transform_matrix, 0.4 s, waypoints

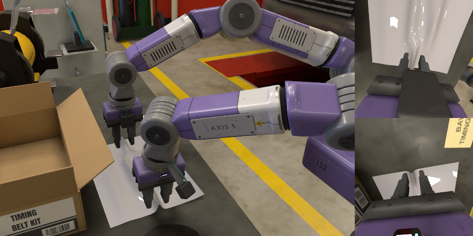R 561 -432 895, 0 -14 -99, -100 0 0, 29. L 561 -180 896, 0 -24 -97, -100 0 0, 29. Camera 740 336 1395, -35 -80 -48, -91 40 0
right matrix: -0.001 -1.000 0.000 0.561 -0.990 0.001 -0.138 -0.432 0.138 -0.001 -0.990 0.895; gripper: 0.029
left matrix: -0.003 -1.000 -0.001 0.561 -0.971 0.003 -0.238 -0.180 0.238 0.000 -0.971 0.896; gripper: 0.029

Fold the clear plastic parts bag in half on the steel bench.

right matrix: 0.000 -1.000 0.000 0.561 -0.990 0.000 -0.139 -0.432 0.139 0.000 -0.990 0.895; gripper: 0.023
left matrix: -0.003 -1.000 0.000 0.562 -0.971 0.003 -0.238 -0.181 0.238 0.000 -0.971 0.896; gripper: 0.023
